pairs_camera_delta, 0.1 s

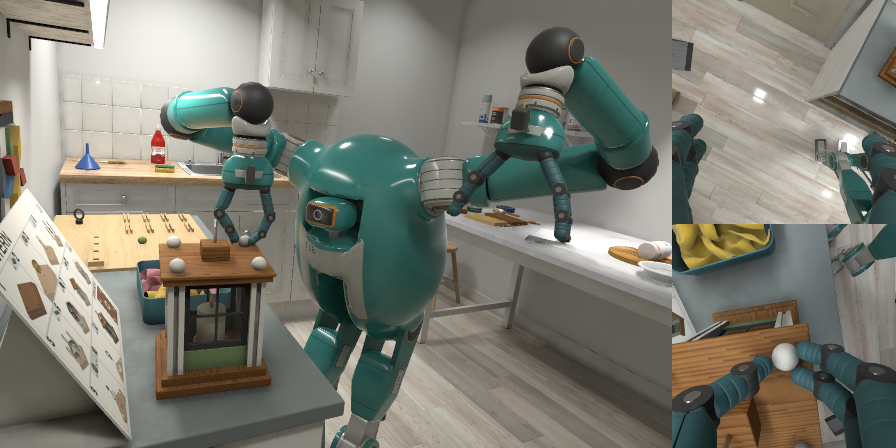R -168 20 832, -10 97 23, 96 4 28, 17, tips 0 -18 146, 12 18 146, -12 13 146. L 235 -9 625, -28 96 -1, -77 -22 59, 126, tips 0 75 145, 12 -74 147, -12 -74 147. Base. Camera 451, 10 -97 -23

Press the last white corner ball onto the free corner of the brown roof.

R: position x=+1 y=-17 z=-4 grip=+13 thumb thumb_x=+0 thumb_y=-8 thumb_z=+0 index index_x=+0 index_y=+8 index_z=+0 middle middle_x=+0 middle_y=+10 middle_z=+0 | L: position x=+0 y=+0 z=+0
